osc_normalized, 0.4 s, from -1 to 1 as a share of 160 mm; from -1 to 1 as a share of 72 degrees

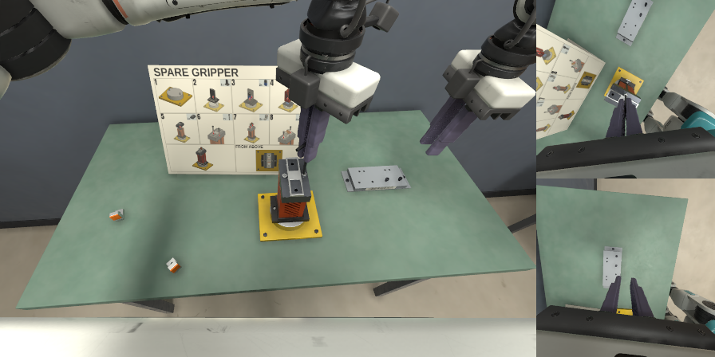R 481 -351 1011, 0 0 -100, -100 0 0, 22. L 418 -71 1056, 0 -1 -100, -76 -65 1, 4. Base. Head 0 54. Camera 143 0 1357, 58 0 -81, 0 -100 0

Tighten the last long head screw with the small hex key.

[0.000, 0.000, 0.000, 0.000, 0.000, 0.000, 0.66, 0.000, -0.009, 0.012, 0.005, 0.002, 0.434, 1.00, 0.000, 0.000, 0.000, 0.000, 0.000]
